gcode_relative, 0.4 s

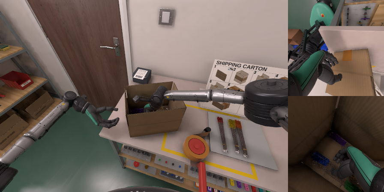R 449 -21 847, -48 6 -88, 86 23 -45, 25, tips 15 27 125, 21 68 125, 4 66 125, -12 68 122, -27 69 109. L 442 142 928, 16 -99 -3, 54 6 84, 36, tips 15 -21 124, 21 -72 125, 4 -72 125, -12 -73 122, -28 -74 109. Base. Head 0 45. Camera 90 0 1434, 69 0 -72, 0 -100 0

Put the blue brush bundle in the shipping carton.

T1 G91 G1 X0.8 Y-0.3 Z14.8 A0.0 B0.0 C0.0 S27.1
T1 M100 (middle) -1.0 0.0 0.3
T2 G91 G1 X0.0 Y0.0 Z0.0 A0.0 B0.0 C0.0 S35.7
